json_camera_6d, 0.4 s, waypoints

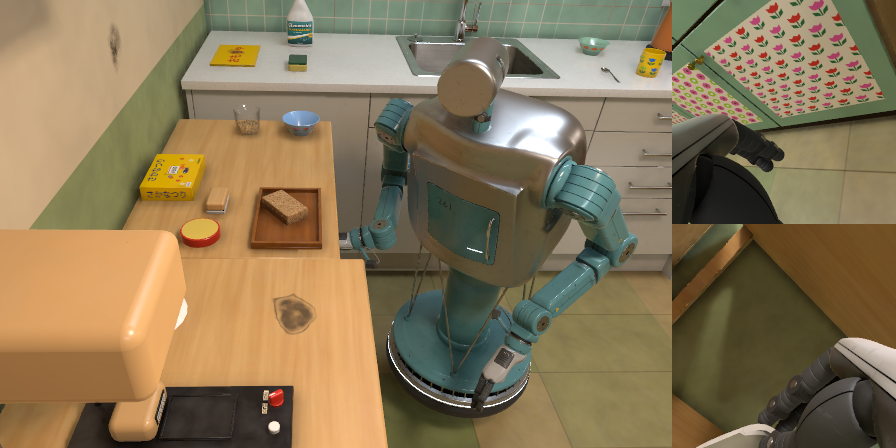R -71 108 1467, -59 64 49, -81 -51 -30, 2, tips 13 34 125, 25 51 126, 6 52 125. L 381 419 1288, -3 82 58, 68 -40 61, 96, tips 15 12 123, 21 -106 124, 4 -106 125. Camera 1519, 3 -82 -58
{"right": {"position": [-0.071, 0.108, 1.467], "rotation": [-0.058, 0.570, -0.820, -0.807, -0.511, -0.298], "gripper": 0.002, "thumb": [0.013, 0.034, 0.125], "index": [0.025, 0.051, 0.126], "middle": [0.006, 0.052, 0.125]}, "left": {"position": [0.381, 0.419, 1.288], "rotation": [-0.731, -0.411, 0.544, 0.681, -0.404, 0.610], "gripper": 0.096, "thumb": [0.015, 0.012, 0.123], "index": [0.021, -0.106, 0.124], "middle": [0.004, -0.106, 0.125]}}

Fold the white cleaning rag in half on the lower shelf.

{"right": {"position": [-0.102, 0.112, 1.454], "rotation": [0.159, 0.571, -0.806, -0.789, -0.417, -0.451], "gripper": 0.000, "thumb": [0.016, 0.050, 0.120], "index": [0.022, 0.043, 0.123], "middle": [0.006, 0.046, 0.122]}, "left": {"position": [0.381, 0.419, 1.288], "rotation": [-0.731, -0.411, 0.544, 0.681, -0.404, 0.610], "gripper": 0.096, "thumb": [0.015, 0.012, 0.123], "index": [0.021, -0.106, 0.124], "middle": [0.004, -0.106, 0.125]}}
